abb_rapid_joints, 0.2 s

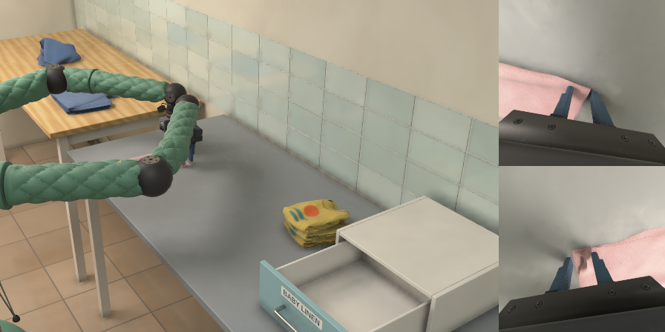R joints 91 34 -88 86 95 -92 -34, 878 -136 25, -6 6 -100, -100 7 6, 36. L joints 95 19 -94 75 99 -88 -38, 901 -24 24, -7 -4 -100, 100 -8 -6, 33. Torso joints 461. Base. Camera -136 -1909 1020, 53 72 -45, 81 -59 1
T_ROB_R: MoveAbsJ [91.2,34.1,-88.2,85.7,94.8,-91.5,-33.9], vmax, fine, tool0;
T_ROB_R: g_MoveTo 35.5;
T_ROB_L: MoveAbsJ [94.7,18.6,-93.9,74.8,98.9,-88.4,-38.4], vmax, fine, tool0;
T_ROB_L: g_MoveTo 32.9;
Set_torso [460.7];
Set_base [0.0,0.0,0.0];

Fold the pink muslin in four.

T_ROB_R: MoveAbsJ [90.6,34.1,-88.5,85.7,94.4,-90.9,-34.0], vmax, fine, tool0;
T_ROB_L: MoveAbsJ [94.2,18.5,-94.3,74.7,98.6,-87.8,-38.5], vmax, fine, tool0;
Set_torso [465.7];
